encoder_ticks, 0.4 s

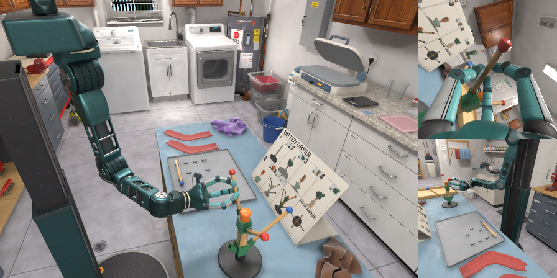R joints 71 4 91 74 -71 -35, 411 -380 253, 83 -49 26, -52 -52 68, 19, tips 0 -14 154, 17 10 152, -16 9 153. Torso joints 806. Base. Camera 7 -872 834, 45 73 -52, 85 -52 1
2861,2092,3084,2889,1237,1651,19,0,-14,154,17,10,152,-16,9,153,806,0,0,2048

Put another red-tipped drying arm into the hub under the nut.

2864,2097,3071,2892,1236,1644,4,0,-4,151,16,10,151,-15,9,153,806,0,0,2048
